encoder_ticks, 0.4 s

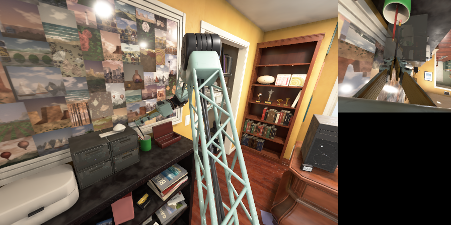R joints 37 33 93 62 87 50, 779 -199 232, 34 85 -41, -93 37 0, 6. Torso joints 180. Camera 51 149 545, 72 -62 -30, -65 -76 0
2474,2428,3111,2751,3041,2621,6,180

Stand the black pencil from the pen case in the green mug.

2485,2459,3137,2746,3020,2568,0,180
